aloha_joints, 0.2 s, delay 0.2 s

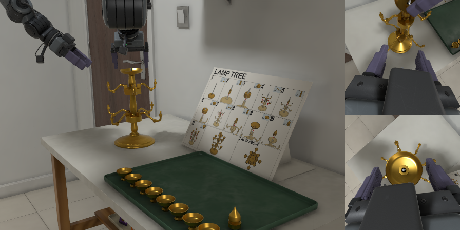R joints 5 -8 -49 84 5 -57 -3, 414 180 290, 40 42 -81, 72 -69 0, 94. L joints -3 80 -60 109 5 10 41, 316 314 289, 47 -60 -64, -79 -62 0, 60. Torso joints 760. Base. Camera -497 -855 450, 71 66 -25, 67 -74 -2
[-0.061, 1.394, -1.042, 1.894, 0.086, 0.181, 0.724, 0.64, 0.083, -0.132, -0.854, 1.467, 0.094, -0.994, -0.049, 1.00, 0.760, 0.000, 0.000, 0.000]

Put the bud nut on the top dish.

[-0.061, 1.394, -1.042, 1.895, 0.086, 0.180, 0.724, 0.64, 0.004, -0.038, -0.843, 1.674, 0.084, -1.079, -0.058, 1.00, 0.760, 0.000, 0.000, 0.000]
